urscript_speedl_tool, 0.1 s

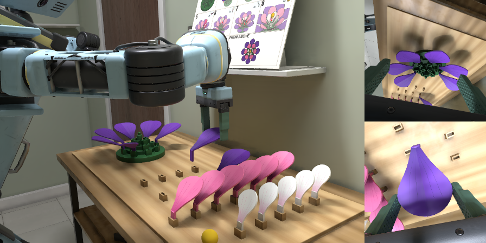R 77 207 830, 2 100 1, -41 0 91, 82. L -316 126 1240, 25 90 -36, 80 2 60, 110. Base. Camera 351, -1 21 98, 100 4 0

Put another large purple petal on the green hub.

speedl(in_tool([0.115, 0.180, -0.007, 0.06, 0.02, 1.40]), a=5) # right
rq_move(86) # right
speedl(in_tool([0.000, 0.000, 0.000, 0.00, 0.00, 0.00]), a=5) # left
rq_move(0) # left
set_base([0.000, 0.000, 0.00])
